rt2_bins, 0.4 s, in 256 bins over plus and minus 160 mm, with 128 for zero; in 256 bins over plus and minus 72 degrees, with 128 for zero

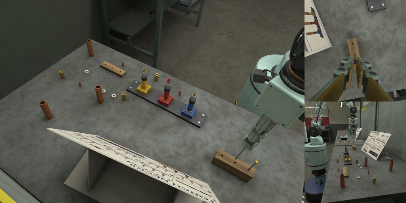R 326 -442 185, 0 0 -100, -41 91 0, 8. Base. Camera 545 -819 699, -62 20 -76, 23 97 6

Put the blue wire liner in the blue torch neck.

0 71 110 152 128 128 128 255 128 128 128
